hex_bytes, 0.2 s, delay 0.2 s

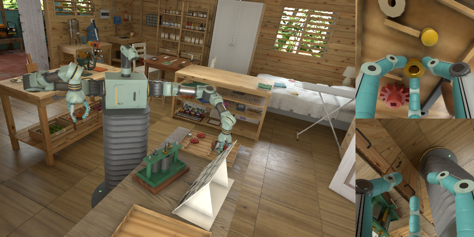R -463 581 1117, 0 100 0, 0 0 100, 46, tips 0 -31 147, 27 16 147, -27 15 146. L 396 882 1376, 0 100 0, -89 0 -45, 27, tips 0 21 146, 19 -11 146, -18 -11 146. Base. Camera 910, 5 43 90, 99 -10 0

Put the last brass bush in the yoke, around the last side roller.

800800800800800800AD68008008008008008008008008008238B96E1800800800E92800800800800800800800800800800800800
